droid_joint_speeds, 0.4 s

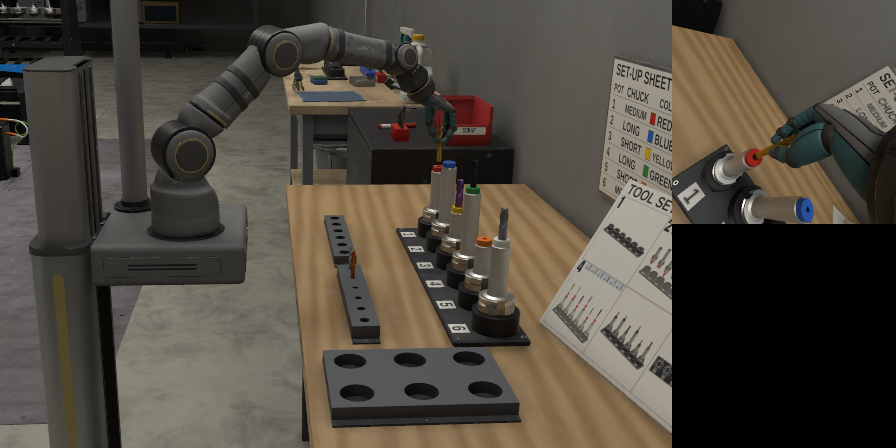R joints -22 39 8 63 -21 41 24, 614 271 242, 4 1 -100, 97 24 4, 2, tips 13 31 104, 20 46 105, 5 45 105. Torso joints 573. Base. Camera 211 -1543 616, 9 95 -30, 100 -9 2

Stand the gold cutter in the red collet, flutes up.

[0.00, 0.02, -0.01, 0.02, -0.01, -0.04, 0.01, 1.00, 0.000, 0.000, 0.000, 0.000, 0.000, 0.000, 0.000, 0.000, 0.000, 0.000, 0.000, 0.000, 0.000]
